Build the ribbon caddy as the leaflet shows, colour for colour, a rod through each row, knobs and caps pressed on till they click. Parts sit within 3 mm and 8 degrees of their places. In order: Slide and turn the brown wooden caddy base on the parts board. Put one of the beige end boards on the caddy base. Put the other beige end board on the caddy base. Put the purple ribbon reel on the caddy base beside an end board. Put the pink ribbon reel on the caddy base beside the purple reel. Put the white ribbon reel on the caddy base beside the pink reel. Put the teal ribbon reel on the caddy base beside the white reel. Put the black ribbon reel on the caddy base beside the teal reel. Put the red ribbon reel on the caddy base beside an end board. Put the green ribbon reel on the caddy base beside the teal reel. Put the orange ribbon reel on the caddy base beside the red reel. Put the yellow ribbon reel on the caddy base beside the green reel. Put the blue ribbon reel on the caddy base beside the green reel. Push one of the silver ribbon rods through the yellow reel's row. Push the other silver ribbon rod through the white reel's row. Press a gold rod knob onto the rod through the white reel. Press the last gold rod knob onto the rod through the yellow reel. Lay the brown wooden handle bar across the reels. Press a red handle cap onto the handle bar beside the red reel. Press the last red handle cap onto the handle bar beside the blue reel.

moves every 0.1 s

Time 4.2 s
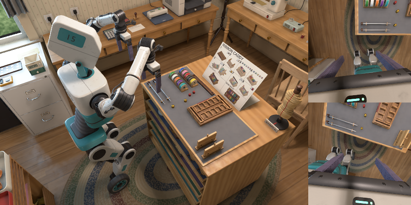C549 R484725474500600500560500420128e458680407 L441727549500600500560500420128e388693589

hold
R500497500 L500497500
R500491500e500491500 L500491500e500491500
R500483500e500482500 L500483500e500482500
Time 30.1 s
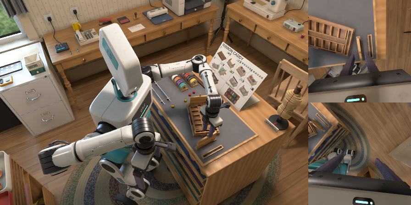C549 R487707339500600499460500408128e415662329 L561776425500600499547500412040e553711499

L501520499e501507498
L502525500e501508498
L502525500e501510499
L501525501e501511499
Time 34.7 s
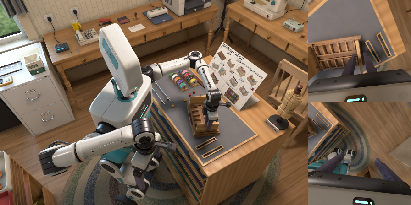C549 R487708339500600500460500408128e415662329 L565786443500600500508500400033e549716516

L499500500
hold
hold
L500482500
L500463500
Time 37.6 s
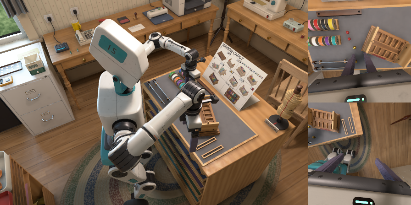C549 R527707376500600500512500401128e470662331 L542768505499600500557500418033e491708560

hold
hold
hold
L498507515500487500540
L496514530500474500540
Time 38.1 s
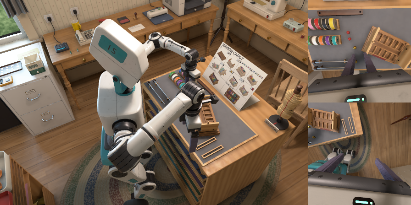C549 R527707376500600500512500401128e470662331 L541769508500600500563500422033e490709561

L493519542500464500540
L493521547500458500529
L493522549500456500500
L494523550501456500500e470508517
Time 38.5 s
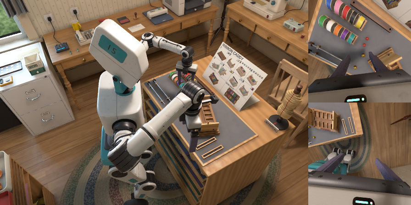C549 R527707376500600500512500401128e470662331 L538777524500600499593500464074e477714570

L494523550501456500500e470506515
L494521548500457500500e473507512
L494518541500463500500e478507509
L495514532501471500500e483504506
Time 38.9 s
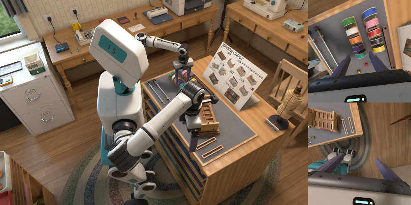C549 R527707376500600500512500401128e470662331 L535786545500600499596501528074e465717575

L497508518501484500500
hold
hold
L500499500500500500500
L500501500
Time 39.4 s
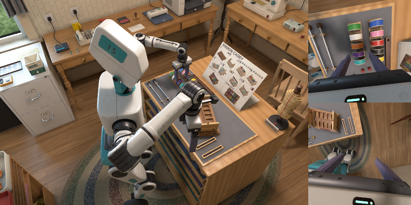C549 R527707376500600500512500401128e470662331 L533789552500600500588500547074e463718576

L499511499
L498522499501500500500
L497526499
L497523498500500500470
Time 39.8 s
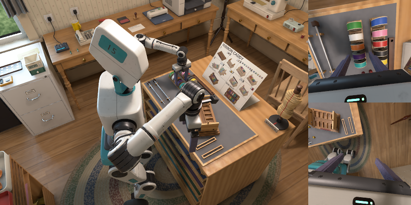C549 R527707376500600500512500401128e470662331 L533797551500600500588500547074e463720576

L498514499
hold
hold
hold
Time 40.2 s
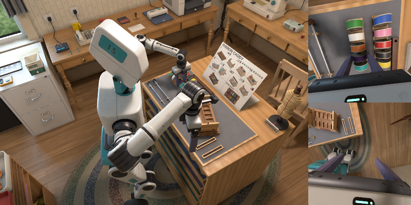C549 R527707376500600500512500401128e470662331 L532801551500600500588500548055e463720576

hold
L500497500
L501481500
L502463498
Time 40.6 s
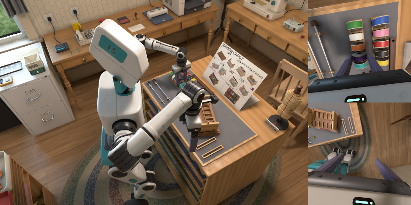C549 R527707376500600500512500401128e470662331 L532795551500600500588500548055e462720576

L506450491500502500500
L510447483500504500500
L517454469500506501500e529484488
L522466457500508501500e538482482
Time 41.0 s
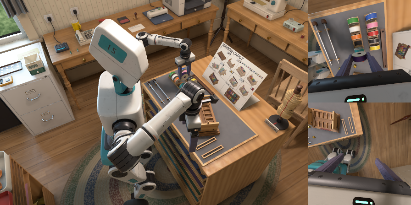C549 R526707376500600499512499401128e470662331 L537776543500600500590500543055e469714574

L526477450501509500500
L528484446500510500500
L529486445500511500500
L529486444500510499500
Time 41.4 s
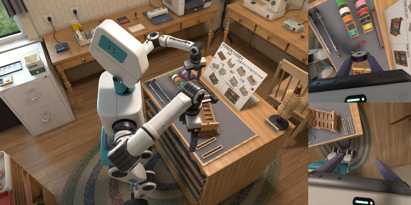C549 R527707376500600499512499401128e470662331 L550767521499600501596501528055e489709562

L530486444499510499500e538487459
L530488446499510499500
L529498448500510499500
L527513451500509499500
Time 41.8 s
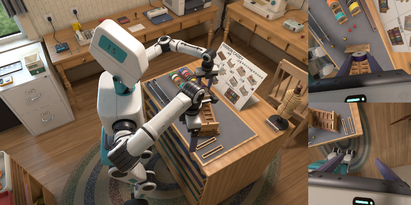C549 R527707376500600499512499401128e470662331 L565764495499600501599501512054e506705543

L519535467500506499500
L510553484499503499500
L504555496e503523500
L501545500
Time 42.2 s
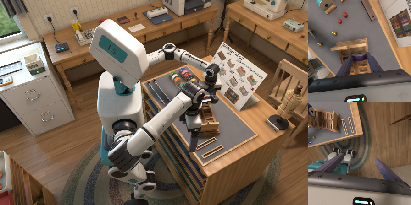C549 R527707376500600500512499401128e470662331 L569784488499600500600501508054e512714535

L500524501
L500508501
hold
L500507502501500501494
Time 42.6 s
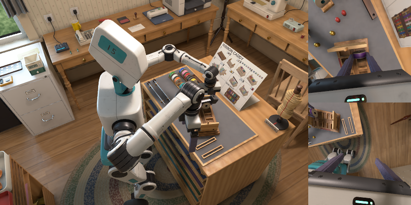C549 R526707376500600500512500401128e470662331 L569787488500600500600500508050e511716535

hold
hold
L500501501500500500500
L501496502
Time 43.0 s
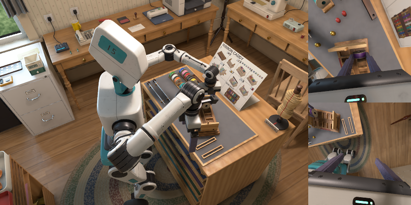C549 R526707376500600500512500401128e470662331 L569786488500600500600500508047e512715535

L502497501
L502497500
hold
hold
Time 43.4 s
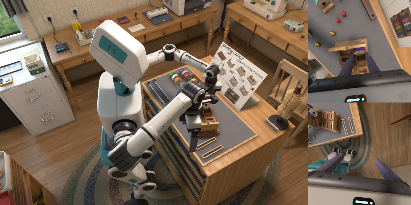C549 R527707376500600500512500401128e470662331 L570785488500600500600500508044e512715535

L500500500
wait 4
L500500500500500500531
hold
hold
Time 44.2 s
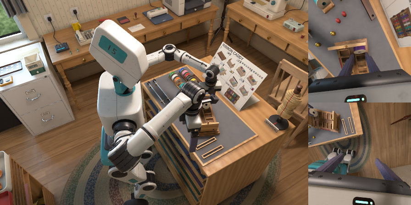C549 R527707376500600500512500401128e470662331 L570785488500600500600500508047e512715535

hold
hold
hold
hold
L501505506
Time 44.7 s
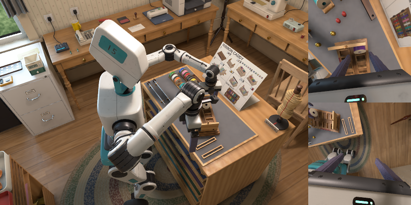C549 R527707376500600500512500401128e470662331 L570785488500600500600500508075e512715535

L501513513
L501520512
L500522506
L500516502
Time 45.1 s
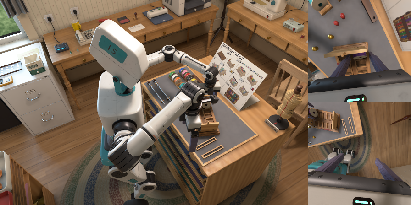C549 R527707376500600500512500401128e470662331 L570792492499600500600501508075e511719537

hold
L500501500
L499500500500500500470
hold
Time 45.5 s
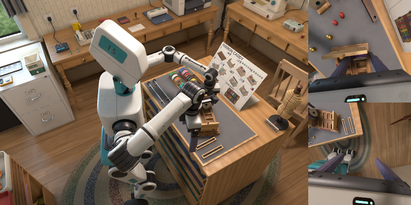C549 R527707376500600500512500401128e470662331 L570794492500600500600500508075e511720537

hold
hold
hold
hold
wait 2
